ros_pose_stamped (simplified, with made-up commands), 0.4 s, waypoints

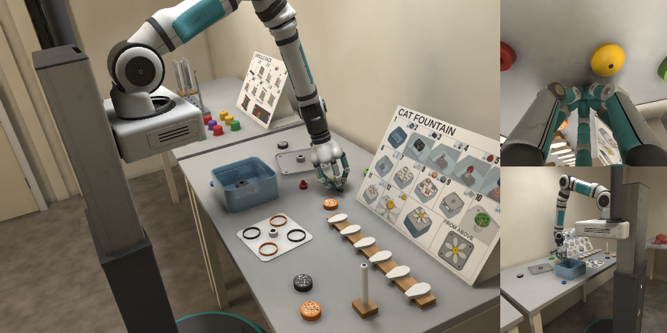R 555 -87 23, 10 -25 -96, 36 -89 26, 6, tips 0 -11 145, 11 -3 145, 8 9 145, -5 8 144, -12 -3 146. Base. Camera -122 -983 686, 36 82 -45, 87 -46 -14
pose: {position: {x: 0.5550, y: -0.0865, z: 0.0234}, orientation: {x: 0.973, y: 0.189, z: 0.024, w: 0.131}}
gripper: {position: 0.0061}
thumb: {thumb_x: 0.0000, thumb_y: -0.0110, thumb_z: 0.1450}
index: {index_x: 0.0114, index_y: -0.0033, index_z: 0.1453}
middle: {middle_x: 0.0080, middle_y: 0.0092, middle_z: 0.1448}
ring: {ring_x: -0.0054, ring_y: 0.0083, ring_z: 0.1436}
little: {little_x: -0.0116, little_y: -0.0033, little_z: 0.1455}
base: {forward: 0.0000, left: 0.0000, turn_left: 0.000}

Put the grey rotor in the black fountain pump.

pose: {position: {x: 0.5545, y: -0.0869, z: 0.0349}, orientation: {x: 0.972, y: 0.195, z: 0.024, w: 0.129}}
gripper: {position: 0.0000}
thumb: {thumb_x: 0.0000, thumb_y: -0.0076, thumb_z: 0.1432}
index: {index_x: 0.0054, index_y: -0.0012, index_z: 0.1413}
middle: {middle_x: 0.0029, middle_y: 0.0044, middle_z: 0.1411}
ring: {ring_x: -0.0042, ring_y: 0.0058, ring_z: 0.1420}
little: {little_x: -0.0041, little_y: -0.0016, little_z: 0.1410}
base: {forward: 0.0000, left: 0.0005, turn_left: 0.000}
